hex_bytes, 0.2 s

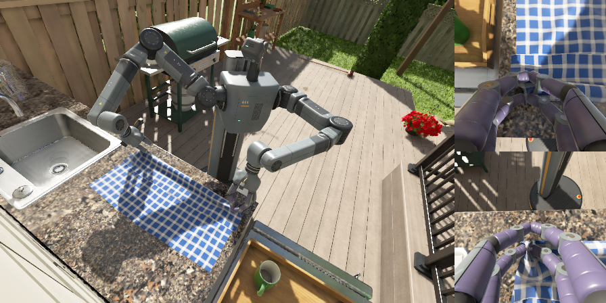R -314 806 808, 25 86 44, 87 0 -50, 0, tips 22 -5 177, 22 8 178, -22 6 176, -22 -14 177. L 155 808 499, -21 90 -38, -87 0 50, 0, tips 22 4 177, 22 -8 177, -22 -17 175, -22 3 174. Camera 864, 10 69 71, 99 -14 0

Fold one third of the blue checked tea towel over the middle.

81E8068ED8008527FFFFF8008008008008008008008008008008008007217F7872800800800FFE800800800800800800800800800800800800
